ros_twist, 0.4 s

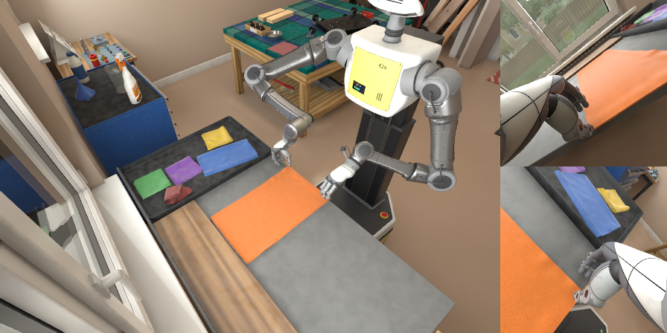R 465 -146 36, -8 29 -95, 26 -92 -30, 36, tips 14 25 134, 25 77 135, 7 77 135, -11 77 131. L 440 120 41, 30 0 -95, -95 -1 -30, 35, tips 14 -25 134, 25 -76 136, 6 -76 135, -11 -77 132. Base. Camera 1135 614 1061, -37 -59 -72, -81 59 -7

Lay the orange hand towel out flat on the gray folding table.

right_twist: {linear: {x: 0.007, y: -0.025, z: 0.030}, angular: {x: -0.36, y: -0.11, z: 0.00}}
right_gripper: {position: 0.035}
right_thumb: {thumb_x: 0.000, thumb_y: 0.000, thumb_z: 0.000}
right_index: {index_x: 0.000, index_y: 0.000, index_z: 0.000}
right_middle: {middle_x: 0.000, middle_y: -0.003, middle_z: 0.000}
right_ring: {ring_x: 0.000, ring_y: 0.000, ring_z: 0.000}
left_twist: {linear: {x: -0.006, y: -0.002, z: 0.034}, angular: {x: 0.00, y: -0.04, z: 0.00}}
left_gripper: {position: 0.035}
left_thumb: {thumb_x: 0.000, thumb_y: 0.000, thumb_z: 0.000}
left_index: {index_x: 0.000, index_y: 0.000, index_z: 0.000}
left_middle: {middle_x: 0.000, middle_y: 0.000, middle_z: 0.000}
left_ring: {ring_x: 0.000, ring_y: 0.000, ring_z: 0.000}
cmd_vel: {linear: {x: 0.000, y: 0.000}, angular: {z: 0.000}}
